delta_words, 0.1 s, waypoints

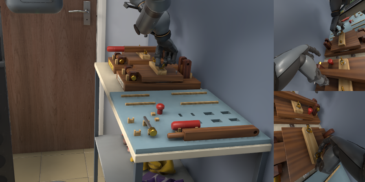R 127 353 1266, -10 99 -14, 64 17 75, 7, tips 17 29 108, 25 63 109, 6 44 75, -13 40 66. L 98 268 1584, 15 98 -14, -72 21 66, 56, tips 17 3 124, 28 -95 125, 6 -44 75, -13 -41 66. Base. Camera 1246, 2 34 94, 100 -6 0

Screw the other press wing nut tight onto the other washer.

R left 1 cw 15 close 2t502502500i500499500m500500500r500500500 L up 1 open 1t501499500i500499500m500500500r500500500 B500500500
